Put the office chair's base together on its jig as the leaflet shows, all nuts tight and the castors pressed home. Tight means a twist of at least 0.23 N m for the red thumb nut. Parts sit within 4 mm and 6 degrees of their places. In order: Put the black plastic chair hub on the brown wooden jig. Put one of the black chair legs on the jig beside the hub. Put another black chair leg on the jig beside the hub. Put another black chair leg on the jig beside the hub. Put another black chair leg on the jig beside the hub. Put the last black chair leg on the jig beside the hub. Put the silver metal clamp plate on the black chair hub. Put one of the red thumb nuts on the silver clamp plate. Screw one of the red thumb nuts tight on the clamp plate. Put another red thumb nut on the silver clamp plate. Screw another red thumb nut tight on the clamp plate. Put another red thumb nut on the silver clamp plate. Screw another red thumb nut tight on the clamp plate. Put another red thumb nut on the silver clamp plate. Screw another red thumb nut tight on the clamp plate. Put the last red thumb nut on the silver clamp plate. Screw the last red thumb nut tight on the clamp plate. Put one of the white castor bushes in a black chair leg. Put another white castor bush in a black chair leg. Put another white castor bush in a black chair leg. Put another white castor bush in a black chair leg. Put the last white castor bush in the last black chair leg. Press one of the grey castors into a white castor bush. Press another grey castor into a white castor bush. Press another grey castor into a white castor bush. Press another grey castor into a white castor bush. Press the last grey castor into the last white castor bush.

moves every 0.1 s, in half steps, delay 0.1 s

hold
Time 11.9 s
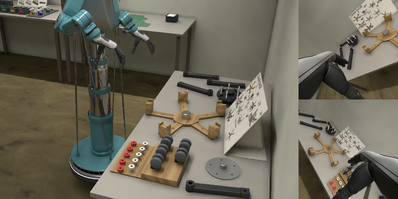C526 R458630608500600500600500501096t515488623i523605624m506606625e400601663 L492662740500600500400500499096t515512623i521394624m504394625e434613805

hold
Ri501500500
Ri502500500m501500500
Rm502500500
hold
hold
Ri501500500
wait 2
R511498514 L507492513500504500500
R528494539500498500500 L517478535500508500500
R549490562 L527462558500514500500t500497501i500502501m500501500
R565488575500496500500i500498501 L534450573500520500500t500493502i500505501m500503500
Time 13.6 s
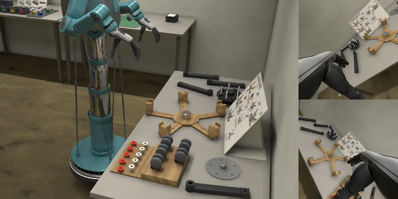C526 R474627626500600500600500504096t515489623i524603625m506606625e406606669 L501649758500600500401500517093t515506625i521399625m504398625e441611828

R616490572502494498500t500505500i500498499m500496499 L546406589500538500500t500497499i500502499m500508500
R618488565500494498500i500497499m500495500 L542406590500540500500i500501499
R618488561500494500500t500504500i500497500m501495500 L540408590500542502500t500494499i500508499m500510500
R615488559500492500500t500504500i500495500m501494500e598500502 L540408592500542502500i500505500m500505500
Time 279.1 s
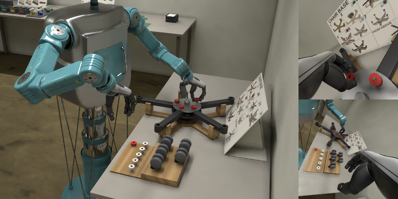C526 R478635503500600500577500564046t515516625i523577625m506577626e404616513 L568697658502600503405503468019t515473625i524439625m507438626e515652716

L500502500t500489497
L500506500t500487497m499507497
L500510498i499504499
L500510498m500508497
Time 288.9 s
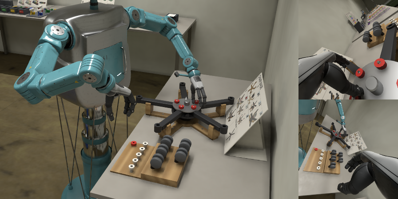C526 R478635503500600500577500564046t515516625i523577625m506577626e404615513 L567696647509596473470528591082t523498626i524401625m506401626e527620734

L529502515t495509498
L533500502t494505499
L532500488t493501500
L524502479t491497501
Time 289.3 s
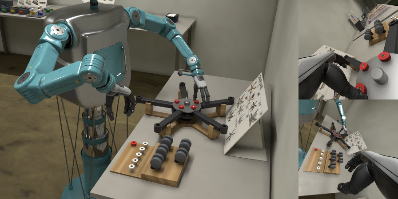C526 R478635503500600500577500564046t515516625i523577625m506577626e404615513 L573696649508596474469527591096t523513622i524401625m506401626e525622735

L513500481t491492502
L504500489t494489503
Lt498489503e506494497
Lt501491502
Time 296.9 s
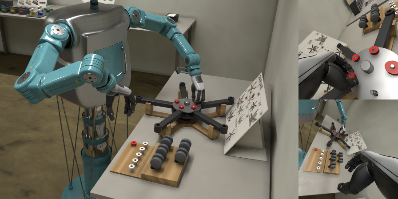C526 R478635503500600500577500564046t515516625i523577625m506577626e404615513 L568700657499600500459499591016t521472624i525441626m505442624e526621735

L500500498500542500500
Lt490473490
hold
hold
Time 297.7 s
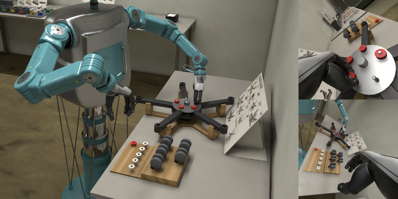C526 R478635503500600500577500564046t515516625i523577625m506577626e404615513 L567700657499600500502500600016t522473624i525441626m506442625e528624731

hold
hold
L504498497500530498500t485473489i497514494
L504498497500552498500
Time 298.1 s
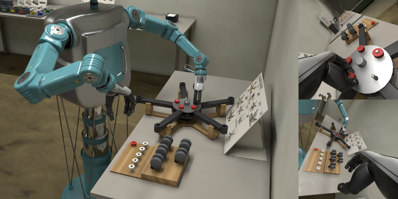C526 R478635503500600500577500564046t515516625i523577625m506577626e404615513 L567700657499600500507500600015t520472624i525443625m505440625e529625730

L506498497500540498500t487474490i497511496m501512495
L507498497500518500500
hold
hold
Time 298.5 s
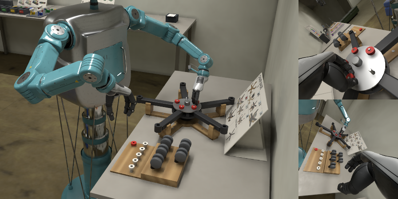C526 R478635504500600500577500564046t515516625i523577625m506577626e404615513 L566700657498600500530501595014t520472624i524446624m507440625e530628726

L513498493499528496500i498507497
L517500491499550496500
L517498491500538498500t498474491i498510496m498513494
L517498491500516498500
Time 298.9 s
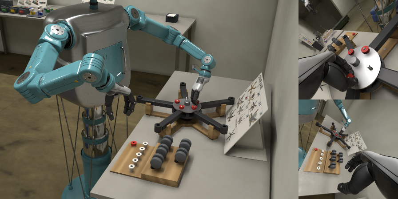C526 R478635504500600500577500564046t515516625i523577625m506577626e404615513 L566700657499600500549501587013t523470624i524445625m507441625e532630721

hold
hold
L509498496t495483494i497508496m500508496
L508498498t497494499i499503499m500503499
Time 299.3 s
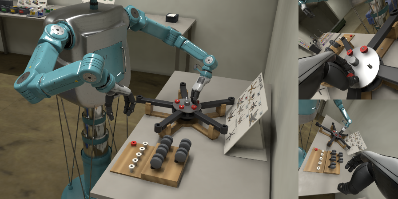C526 R478635504500600500577500564046t515516625i523577625m506577626e404615513 L566700657498600500553501585011t526469623i525445625m505441625e533631719

L508498498t500501500i500499500m500499500
Lt500501500i501499500m500499500
L506500499t499501500i500499500m500498500
Lt498502500i500498500m500498500
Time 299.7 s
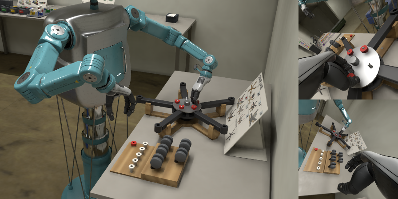C526 R478635503500600500577500564046t515516625i523577625m506577626e404615513 L567700657499600500553501585016t528471624i525442625m505439625e533630720

Lt496505500i500493500m500494500
Lt491511501i501484500m501489500
Lt489512500i499487500
Lt489507500i499493500
L500500502500494500500t495499500
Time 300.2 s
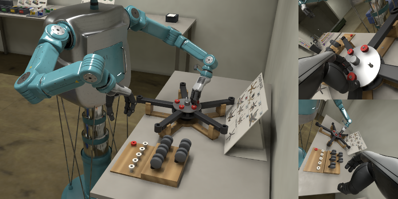C526 R478635503500600500577500564046t515516625i523577625m506577626e404615513 L567700656500600500552500585037t520481624i525429625m506430625e533630719

L503500504500456500500t498496500e489478537
L505500505502414498500
L503498506500408498500t500498500
L500498502498420498500
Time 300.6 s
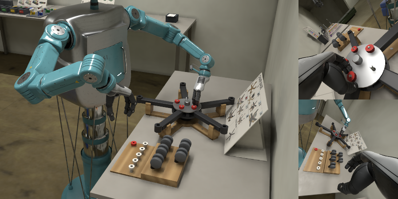C526 R478635503500600500577500564046t515516625i523577625m506577626e404615513 L568700657500600501524499597037t515480624i524428625m506428625e530626726

L500500500500430500500
L500500498498434500500
L500498498498436500500e481500520
L500498498498438500500e472526515
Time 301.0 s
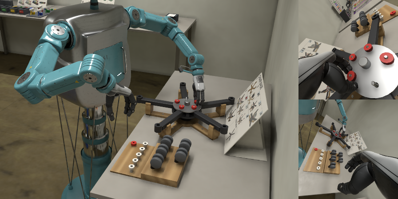C526 R478635503500600500577500564046t515516625i523577625m506577626e404615513 L568700657500600501471499596036t515479624i524428625m506428625e527620734

L502500500498438500500e463546511
L506498501500454498500
L504498501500478498500
hold
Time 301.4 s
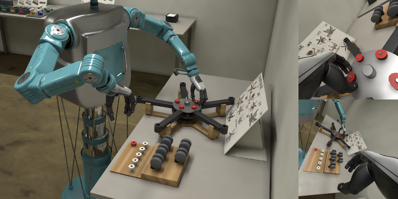C526 R478635503500600500577500564046t515516625i523577625m506577626e404616513 L568700657500600500435500576036t515479624i524428625m506428625e521627736

hold
hold
L498502498t500498500i500502500m500503500
Lt500496500i500504500m500505500
Lt500496500i500505500m500505500
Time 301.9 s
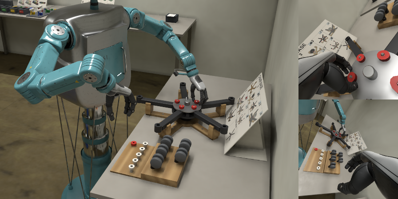C526 R478635503500600500577500564046t515516625i523577625m506577626e404616513 L568700657500600500433501575034t516478624i524429625m506429625e521627736

Lt500496500i500504500m500505500
Lt500501500i500504500m500505500
Li500504500m500505500
Li500505500m500505500
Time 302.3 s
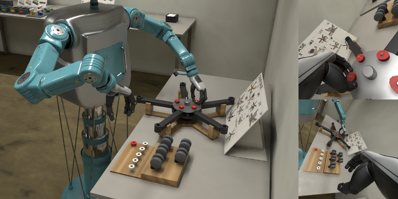C526 R478635503500600500577500564046t515516625i523577625m506577626e404616513 L568700657500600500433500575026t515476624i524434625m506436625e521627736

Li499505500m500505500
Li499505500m500505500
Li500505500m500501500
Lt500494499i500502499m500502498
Lt501484497i499506498m500506497
Lt502477494i498510496m500510495
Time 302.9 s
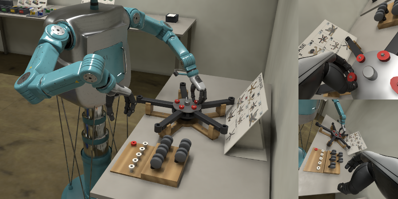C526 R478635503500600500577500564046t515516625i523577625m506577626e404616513 L568700657500600500433501575021t515476624i524440625m506441625e521627736

Lt502481495i498509497
L500500500500504502500t502480494i498511496m499511495
L498500500500520502500t502480494i498512496
L498500500502538500500t502479494
L498500500502546500500t502478493i498513495m500511495
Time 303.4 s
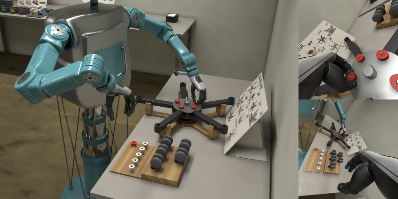C526 R478635503500600500577500564046t515516625i523577625m506577626e404616513 L568700657500600500438500578018t516474624i524439625m506442625e522626736

L496498501500544500500t500475492i497515494m500512495
L496498501498528500500t499473491i497516494
L498498500500512500500t497473491
Lt495473491
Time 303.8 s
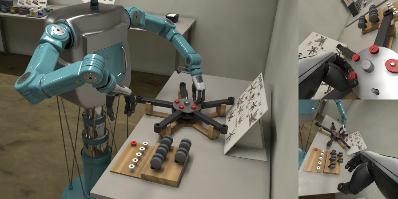C526 R479635503500600500577500564046t515516625i523577625m506577626e404616513 L568700657500600500462500592017t520474624i524439626m506444625e525623735

hold
L496500499500506500500
L494500499500528500500
L492500500500548502500t494473490
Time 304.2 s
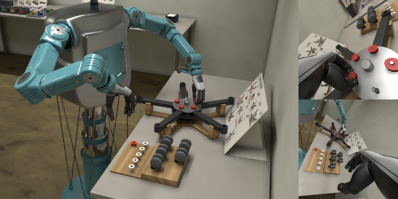C526 R478635503500600500577500564046t515516625i523577625m506577626e404616513 L568700657500600500464500593017t520473624i525439626m506444625e525623735

L493500497500538502500
L493500497500518500500t490474490
hold
hold
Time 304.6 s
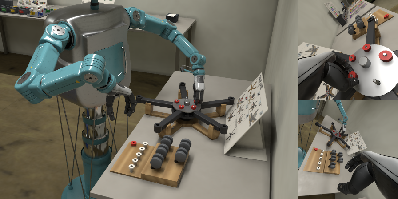C526 R479635503500600500577500564046t515516625i523577625m506577626e404616513 L568700657500600500485500599015t523472624i525439626m506445624e526624733

L490500500500530502500t487474490m500508495
L488500500500552502500
L485500499498542502500
L485500499500520502500t485475490i497518493m501508496
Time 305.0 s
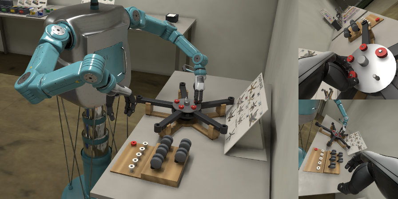C526 R479635503500600500577500564046t515516625i523577625m506577626e404616513 L568700657501600500502500600015t523472624i525438626m505445624e527626731

hold
hold
L486500501500532502500
L484500501500554502500t484474490i496517494
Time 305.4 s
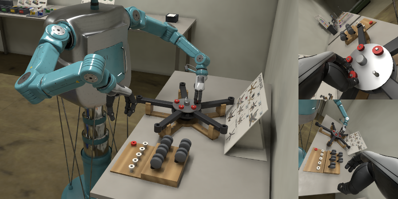C526 R479635503500600500577500564046t515516625i523577625m506577626e404616513 L568700657501600500509500600015t523472624i526438626m506445624e527627730

L484500501500544502500
Lt500471490i495519494m499512494
L481498508503508504500t511478493i495518494m499511495
Li496517494
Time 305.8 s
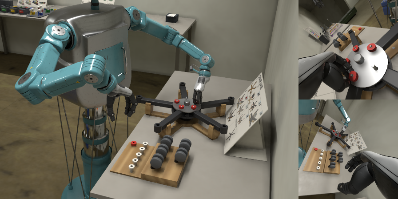C526 R479635503499600500577500564046t515516625i523577625m506577626e404616513 L568700656501600499533501595002t503462620i526440625m506449623e530630725

L483500509t514481494i496519494m500510495
hold
L484502511t511490497i497511496m499504497
L486502513t509507502i499497498m498489500
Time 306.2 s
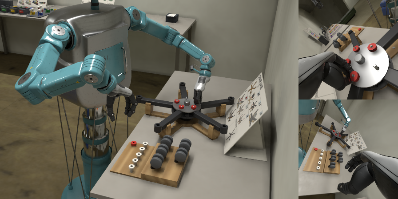C526 R479635503499600500577500564046t515516625i523577625m506577626e404616513 L569700655501600499534501594000t506459621i525442627m508451624e530630724

Lt507517504i501486500m499479502
L488502512t507520503i501487499m500482501
L490504512t510521504i499490500m499486501
Lt512513501i499497499m499494500
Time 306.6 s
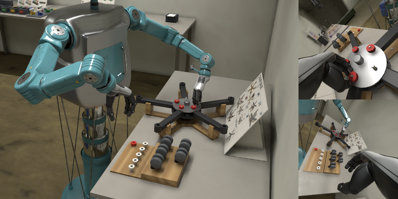C526 R479635503500600500577500564046t515516625i523577625m506577626e404616513 L567700657500600500535500594026t507472623i525430626m507433625e530630724

Lt505503500
Lt501498500
Lt498496500
hold
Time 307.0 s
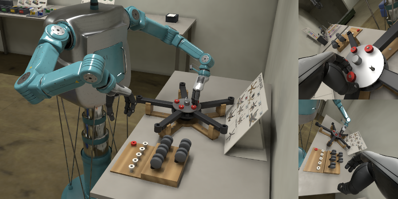C526 R478635503500600500577500564046t515516625i523577625m506577626e404616513 L567700657500600500535500594039t517482624i524428625m506428625e530630725

hold
L502472498
L497444493
L470446473
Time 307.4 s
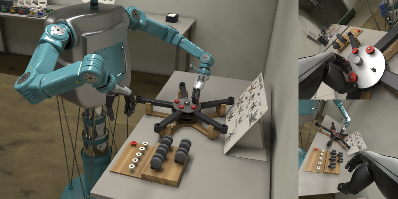C526 R478635503500600500577500564046t515516625i523577625m506577626e404616513 L567698657500600500535500594037t515479624i524428625m506427625e530630725

L440466450
L413486431
L401500417500498500500
L396506412
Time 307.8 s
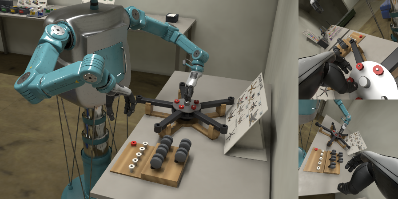C526 R478635503500600500577500564046t515516625i523577625m506577626e404616513 L553690646500600501535499594037t515479624i524428625m506427625e530627727

L400506413498498500500
L401508417
L401512419498498500500
L401514417
